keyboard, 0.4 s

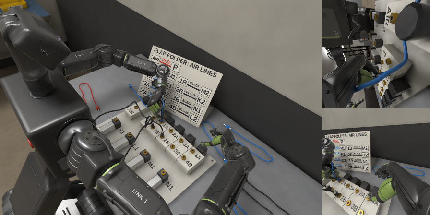R 229 668 496, -52 73 44, 64 -1 76, 60, tips 15 10 125, 21 84 125, 4 85 125, -12 85 122, -28 87 110. L 41 741 666, 46 65 -60, 80 -1 61, 0, tips 12 -38 124, 17 -52 125, 7 -45 62, -10 -42 56, -22 -42 51. Base. Camera 826, 4 71 70, 100 -6 0

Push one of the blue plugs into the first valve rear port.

-
